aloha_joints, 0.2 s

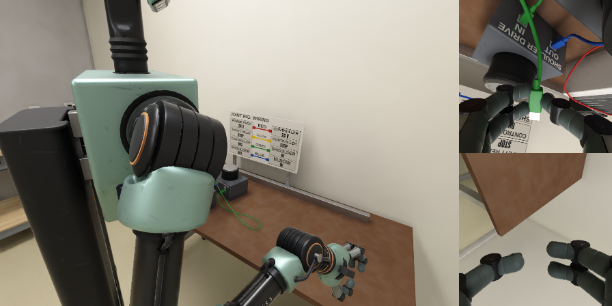R joints -22 16 130 -4 -57 2, 472 -308 237, 78 -14 -61, 62 26 74, 22, tips 0 -20 130, 12 19 131, -12 20 131. L joints -21 35 118 -10 -67 -13, 448 466 192, 57 48 -66, -74 65 -17, 9, tips 0 13 145, 12 -13 146, -12 -13 146. Torso joints 885. Base. Camera 0 -498 717, 45 81 -38, 88 -48 2
[-0.367, 0.618, 2.060, -0.170, -1.169, -0.219, 0.07, 0.000, 0.013, 0.145, 0.012, -0.013, 0.146, -0.012, -0.013, 0.146, -0.389, 0.276, 2.271, -0.074, -1.001, 0.039, 0.18, 0.000, -0.020, 0.130, 0.012, 0.019, 0.131, -0.012, 0.020, 0.131, 0.885, 0.000, 0.000, 0.000]

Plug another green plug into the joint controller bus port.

[-0.347, 0.668, 2.011, -0.188, -1.266, -0.457, 0.00, 0.000, -0.014, 0.130, 0.012, 0.009, 0.136, -0.012, 0.009, 0.135, -0.388, 0.275, 2.271, -0.075, -1.001, 0.038, 0.18, 0.000, -0.020, 0.129, 0.012, 0.019, 0.130, -0.012, 0.019, 0.131, 0.885, 0.000, 0.000, 0.000]
